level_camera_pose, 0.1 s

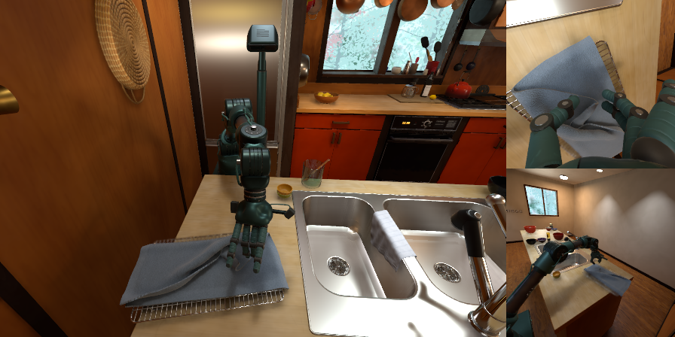R 6 525 430, 0 95 -33, -29 -31 -90, 36, tips 0 -28 145, 35 103 129, 12 26 146, -12 26 146, -35 103 129. Camera 1552, 0 52 85, 100 0 0
R502631357500595467471469410036t500500500i500500500m500500500r500500500l500500500

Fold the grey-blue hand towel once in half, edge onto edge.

R498632357497596471456473415036l500501499
